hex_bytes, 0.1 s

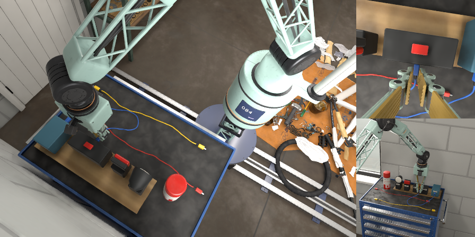R -191 794 300, 1 100 1, -87 1 50, 12. Camera 1825, 10 90 42, 99 -12 0

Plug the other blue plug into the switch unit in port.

8217FF7FE800800800FFF
